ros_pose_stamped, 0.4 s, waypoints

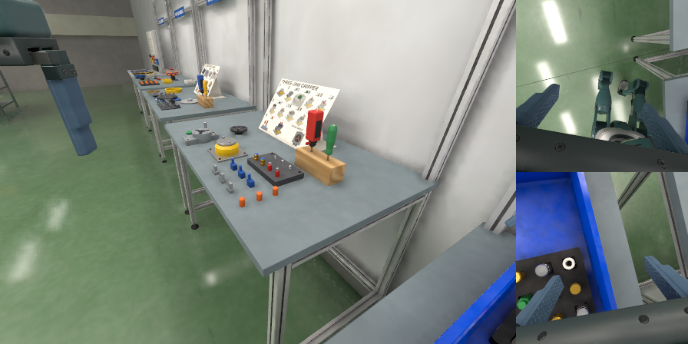R 347 -504 206, 10 41 -90, 88 38 28, 110. L 353 220 407, 0 0 -100, 0 -100 0, 110. Base. Head -4 29. Camera 120 -6 494, 87 -6 -49, -7 -100 0
right_pose: {position: {x: 0.3466, y: -0.5036, z: 0.2060}, orientation: {x: -0.516, y: -0.828, z: -0.208, w: 0.066}}
right_gripper: {position: 0.1100}
left_pose: {position: {x: 0.3531, y: 0.2204, z: 0.4070}, orientation: {x: 1.000, y: 0.000, z: -0.001, w: 0.001}}
left_gripper: {position: 0.1100}
base: {forward: 0.0000, left: 0.0000, turn_left: 0.000}
head: {pan: -0.065, tilt: 0.508}

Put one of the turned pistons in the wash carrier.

right_pose: {position: {x: 0.2511, y: -0.5871, z: 0.2032}, orientation: {x: -0.648, y: -0.752, z: -0.116, w: 0.033}}
left_pose: {position: {x: 0.3529, y: 0.2206, z: 0.4071}, orientation: {x: 1.000, y: 0.000, z: -0.001, w: 0.000}}
base: {forward: -0.0002, left: -0.0002, turn_left: 0.000}
